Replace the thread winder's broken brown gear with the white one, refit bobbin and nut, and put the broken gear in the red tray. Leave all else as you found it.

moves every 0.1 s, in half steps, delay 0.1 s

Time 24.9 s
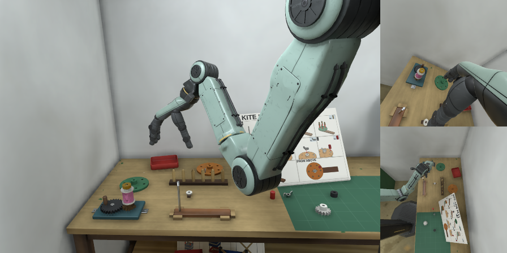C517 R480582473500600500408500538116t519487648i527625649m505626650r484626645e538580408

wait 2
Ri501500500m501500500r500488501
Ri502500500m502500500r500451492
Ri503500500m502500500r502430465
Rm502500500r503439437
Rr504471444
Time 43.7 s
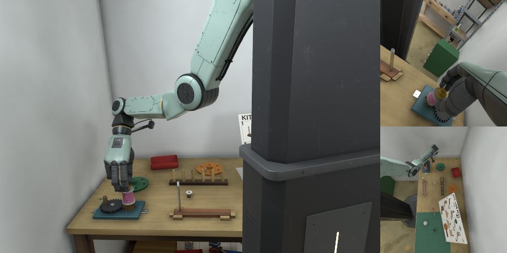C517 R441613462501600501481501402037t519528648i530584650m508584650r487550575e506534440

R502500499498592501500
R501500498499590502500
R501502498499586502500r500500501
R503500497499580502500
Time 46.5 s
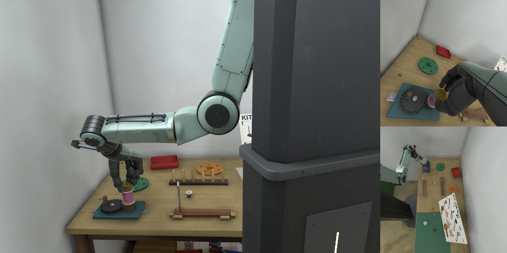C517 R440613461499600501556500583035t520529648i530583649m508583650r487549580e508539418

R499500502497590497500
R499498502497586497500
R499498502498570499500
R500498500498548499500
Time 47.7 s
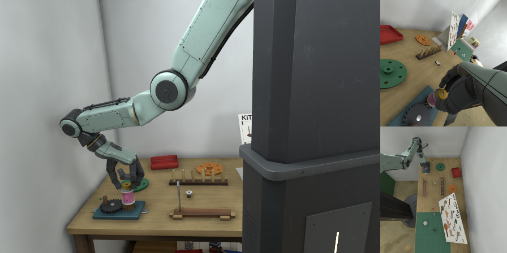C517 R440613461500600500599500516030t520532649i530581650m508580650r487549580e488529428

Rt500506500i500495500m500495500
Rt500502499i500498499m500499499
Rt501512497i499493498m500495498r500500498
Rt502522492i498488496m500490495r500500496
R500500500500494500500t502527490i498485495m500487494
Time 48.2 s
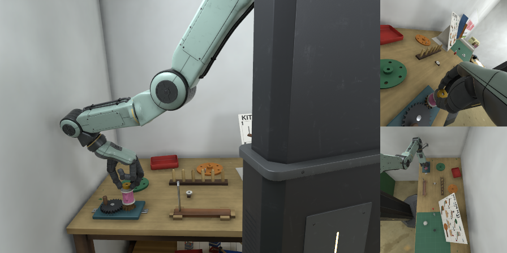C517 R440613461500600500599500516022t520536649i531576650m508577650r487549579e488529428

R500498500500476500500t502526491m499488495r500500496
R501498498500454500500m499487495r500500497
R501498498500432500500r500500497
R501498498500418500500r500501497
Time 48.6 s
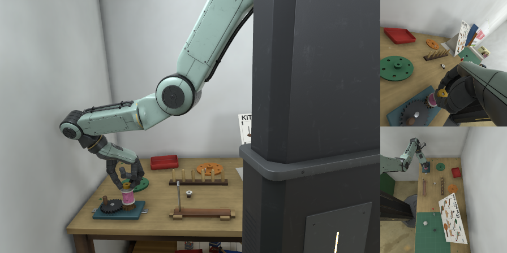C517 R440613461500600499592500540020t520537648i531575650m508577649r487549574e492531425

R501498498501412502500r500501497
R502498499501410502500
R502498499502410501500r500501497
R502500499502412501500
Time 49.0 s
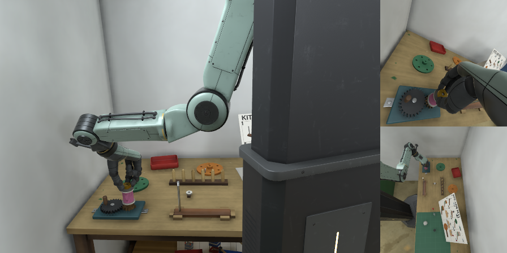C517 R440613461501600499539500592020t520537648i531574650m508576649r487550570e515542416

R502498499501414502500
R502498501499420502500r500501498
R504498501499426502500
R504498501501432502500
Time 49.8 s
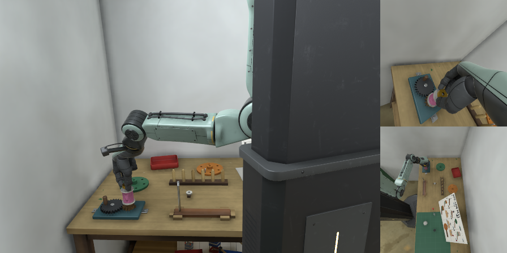C517 R441613460501600500439501579020t520537648i531574650m508576649r487551567e543545411

R501498502499454502500
R501498502499454502500
R501498502499456502500
R501498502499456502500
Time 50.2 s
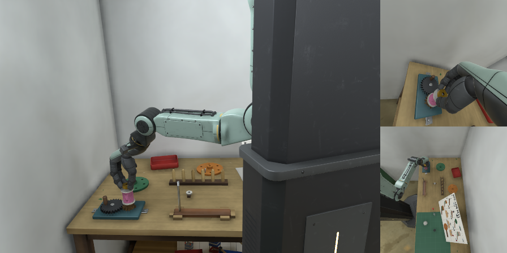C517 R441613460501600500417501556020t520537648i531574650m508576649r487551567e545545410

R501498504499454502500
R501498504499454502500
R501498504499456502500
R501498504498454499500
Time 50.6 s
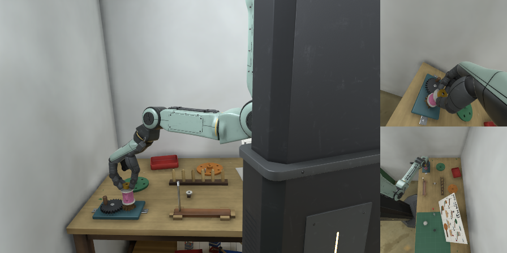C517 R441613460500600500403500525020t520537648i531574650m508576649r487551567e543545410

R499498504498450499500
R499498504500444500500
R499498504500442500500
R499498504498438499500
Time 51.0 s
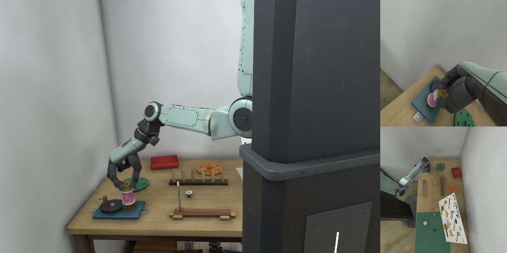C517 R441613461500600501401500485020t520537648i531574650m508576649r487551567e537545415

R498498506498430499500
R498498506498424499500
R498498506498416499500
R496498505498410499500
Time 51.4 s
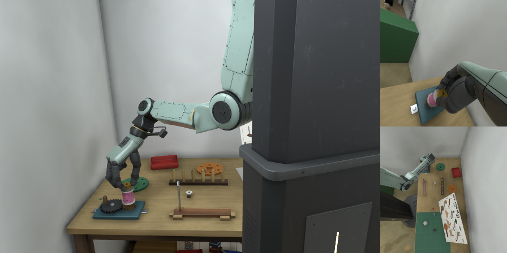C517 R441613461500600501424500435020t520537648i531574650m508576649r487551567e526543425

R496498505498408499500
R497498503499406498500
R495498503499406498500
R495498503499406498500
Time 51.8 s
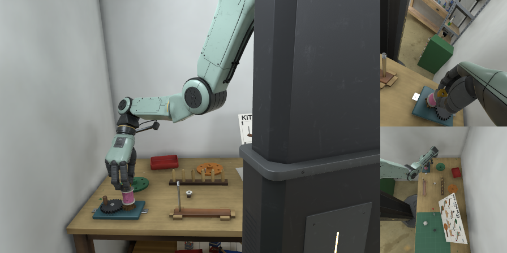C517 R441613461500600500485500401019t521537648i531574650m508576649r487551567e508535439

R495498503500418500500
R496498501500438500500
R496496501501462498500
hold
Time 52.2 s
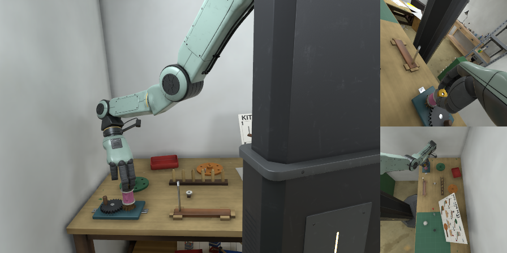C517 R441613461499600500539500408020t521537648i531574650m508576649r487551567e493527444

R498498501t500526491
hold
Rt500523492i498488496m500489496
Rt500511497i499494498m500495498
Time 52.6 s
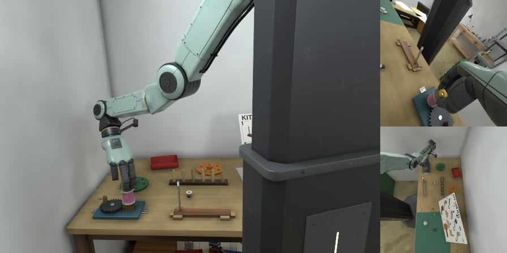C517 R441613461500600500542500409020t520537648i531574650m508576649r487551567e491525444

R498498501500500500500t501500500i500501500m500499500
Rt501499500m499500500
R498498499m500500499
R498498499500504500500t500499500i499500500
R498498499500510500500t500498500i500501500m500501500
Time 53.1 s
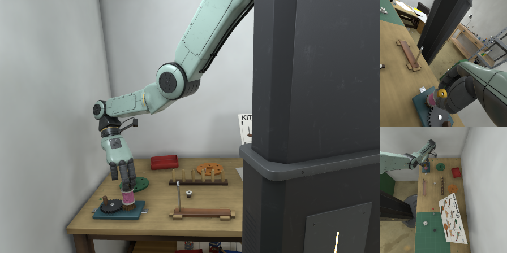C517 R441612461500600500542500409024t521535648i531577650m508578650r487551567e491525444

R500500500500526500500t499494500i500506500m500505500r500499502
R502500501500542500500i500506499m500506500r500498506
R502500501500560500500
R502502501499580502500t499499500i500502500m500501500r500499507
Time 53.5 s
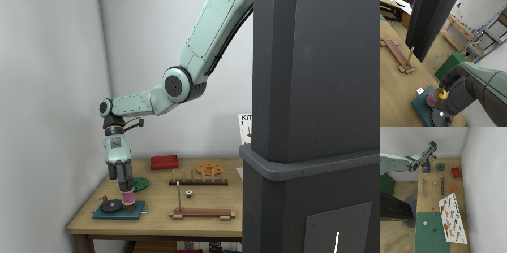C517 R440612462500600501518500402034t520530649i531582650m508583649r487550571e495528444

R502502499499592502500i500500501m500499500r500499507
R502500499499594502500
R502500499499592502500i500499500
R502500499499592502500r500500501
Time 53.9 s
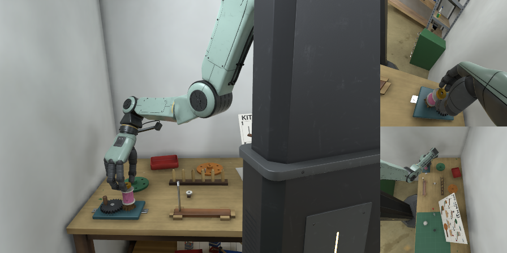C517 R441612462501600500451500413035t519529649i531583650m508583649r487548579e512537437

R502502499499588502500r500500501
R502502499502582501500
R501500498502578501500
R499500496501570502500
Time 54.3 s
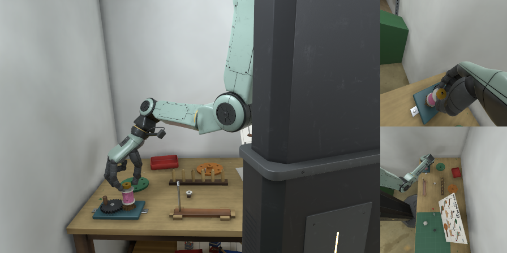C517 R441612461501600500408501461035t519529649i531583650m508583649r487548580e528544423

R501502498501560502500
R501502498502556501500
R500500500502554501500
R500500500502548501500
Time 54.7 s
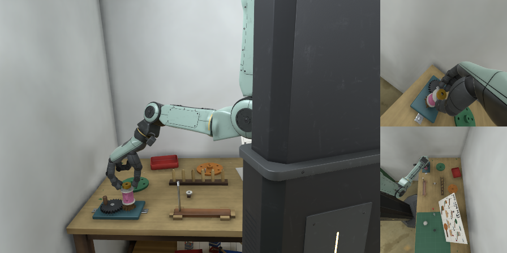C517 R441612461500600499400500507035t519529649i531583650m508583649r487548580e538545414

R501500498502546501500
R501500498502544501500
R499502498500544500500
R499502498500544500500
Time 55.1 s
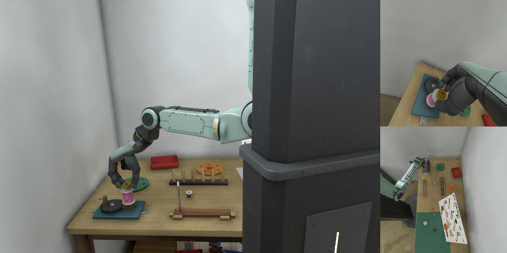C517 R441612461500600500409500541035t519529649i531583650m508583649r487548580e544545410

R501500498500544500500
R500500500500544500500
R498500499502544499500
R498500499502546499500
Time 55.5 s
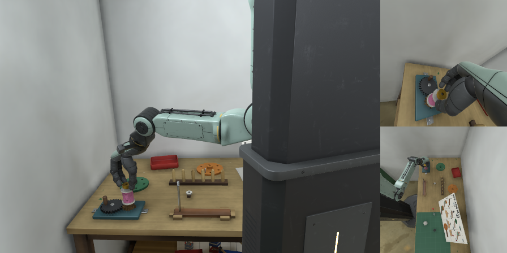C517 R441612461500600499428500569035t519529649i531583650m508583649r487548580e545545410

R498500499500550500500
R498500499500554500500
R498500499500554500500
R500500500500560500500
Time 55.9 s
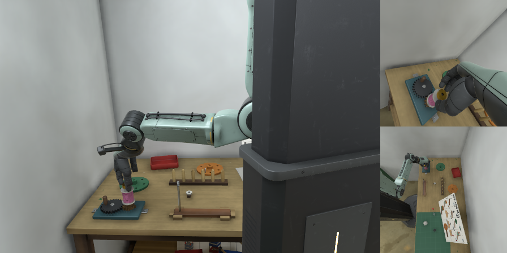C517 R441612461500600500460500592035t519529649i531583650m508583649r487548580e540545412

R498500499499568498500
R496500499499572498500
R498500501499580498500
R499500502499586498500
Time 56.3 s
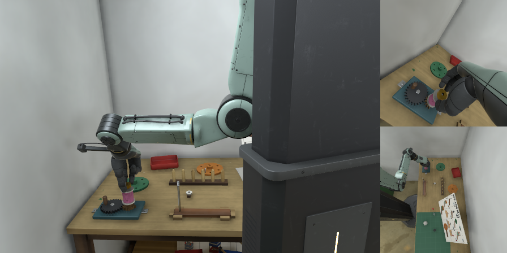C517 R441612461499600500512500599035t519529649i531583650m508583649r487548580e528544414

R498500499499588498500
R498500499499590498500
R498500501499590498500
R499500502496590499500
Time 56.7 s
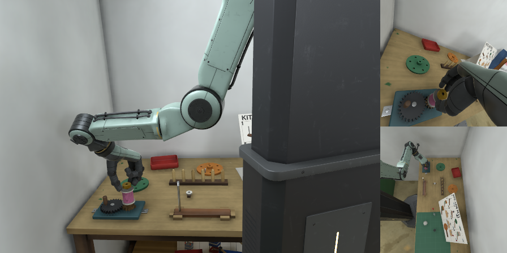C517 R440612461499600501572500569035t519529649i531583650m508583649r487548580e507539418

R500498500496582499500
R499498502497566497500
R501498502496544499500
R502498501498520499500
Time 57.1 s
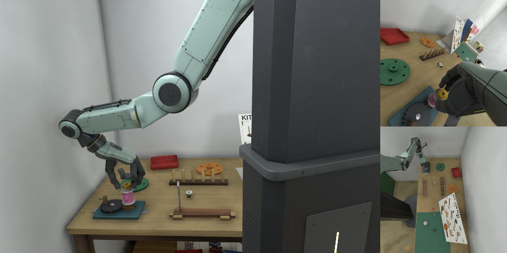C517 R440612461500600501598500517035t519529649i531583650m508583649r487548580e489529427

hold
R499500498498500499500
hold
hold
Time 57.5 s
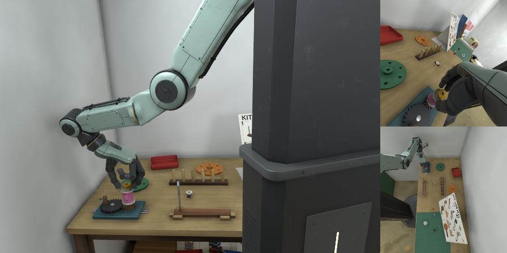C517 R440612461500600500599500515035t519529649i531583650m508583649r487548580e488528428

hold
Rt500501500i500498500
Rt500504500i500495500m500496500
Rt500508500i500495500m500492500
Rt500504500i500495500m500494500
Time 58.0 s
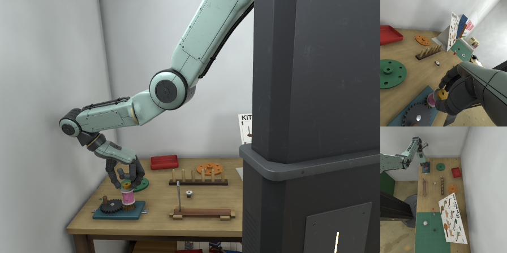C517 R440612461500600500599500515028t519533649i531579650m508580650r487548580e488528428

Rt500504500i500495500m500501500
Rt500503500
Rt500504500i500499500
R500500500t500503499i499497499m500497499
Rt501513496i498491497m500491498r500500497
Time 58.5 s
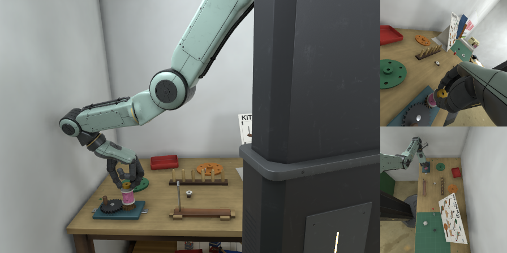C517 R440612461500600500599500515023t519537649i531576650m508580650r487548580e488528428

Rt502522492i498486495m500487496r500500496
R500500500500498500500t503523492
R500500500500482500500t502517495i498490497m499492497r500500496
R500500500500460500500
